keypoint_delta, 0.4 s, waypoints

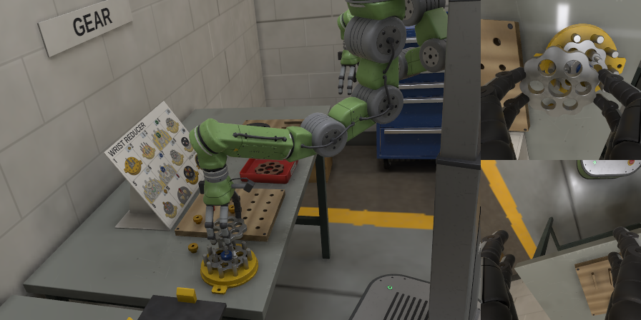R 366 616 1803, 0 100 0, -56 0 -83, 126, tips 18 -74 147, 18 74 147, -18 74 147, -18 -74 147. L -129 676 998, 1 100 1, -25 1 -97, 87, tips 19 53 147, 18 -50 147, -18 -50 147, -18 53 147. Base. Camera 761, -6 44 90, 99 14 0

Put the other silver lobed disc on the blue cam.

R500500500 L492513456502498512497500483t500488500i501519499m501521499r501476499 B500500500
